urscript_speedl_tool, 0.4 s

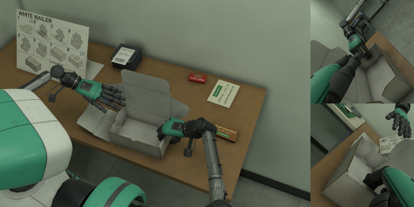R -12 1041 695, -17 97 19, -89 -23 40, 20, tips 15 30 124, 24 65 125, 6 65 126, -10 41 68, -21 39 59. L -264 951 802, 29 95 6, -89 25 38, 29, tips 55 -104 75, 27 -143 97, 4 -153 102, -17 -146 96, -40 -123 85. Base. Camera 1094, -4 76 65, 100 6 0

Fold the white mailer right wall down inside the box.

speedl(in_tool([0.000, 0.000, 0.000, 0.00, 0.00, 0.00]), a=5) # right
rq_move(208) # right
set_thumb([0.000, 0.000, 0.000]) # right
set_index([0.000, 0.000, 0.000]) # right
set_middle([0.002, -0.004, -0.003]) # right
set_ring([0.000, -0.004, -0.002]) # right
set_little([0.000, 0.000, 0.000]) # right
speedl(in_tool([-0.006, 0.010, -0.027, -0.05, -0.07, 0.04]), a=5) # left
rq_move(179) # left
set_thumb([0.000, 0.000, 0.000]) # left
set_index([0.000, 0.000, 0.000]) # left
set_middle([0.000, 0.000, 0.000]) # left
set_ring([0.000, 0.000, 0.000]) # left
set_little([0.000, 0.000, 0.000]) # left
set_base([0.000, 0.000, 0.000])
